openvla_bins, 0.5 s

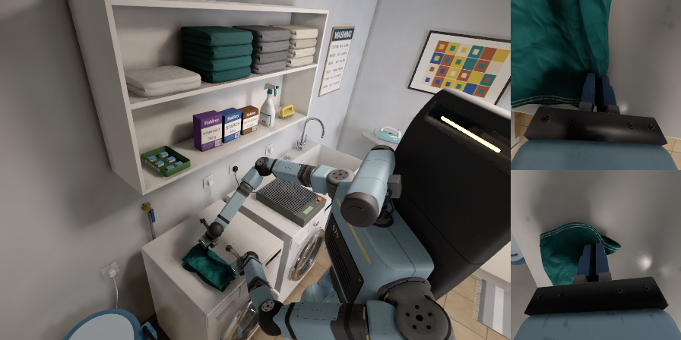R -271 404 1421, -44 63 64, 63 -29 72, 5. L -121 507 1354, -57 50 65, 63 -25 74, 8. Camera 1203, 8 -83 -55

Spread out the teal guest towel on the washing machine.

128 128 128 128 128 128 2 129 103 113 128 128 128 16
